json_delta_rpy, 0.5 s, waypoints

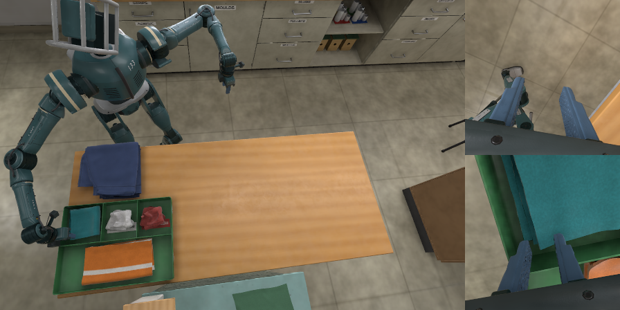R 447 -584 51, 5 11 -99, 49 87 12, 29. L 307 447 176, 1 0 -100, 94 -34 1, 44. Base. Camera 938 -159 1323, -25 30 -92, 64 76 8

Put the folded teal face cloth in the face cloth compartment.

{"right": {"position": {"x": -0.6, "y": 0.6, "z": -5.8}, "rotation": {"roll": 0.0, "pitch": 0.1, "yaw": 0.0}, "grip": 0.31}, "left": {"position": {"x": 0.1, "y": 0.0, "z": -0.2}}, "base": {"forward": 0.0, "left": 0.3, "turn_left": 0.0}}
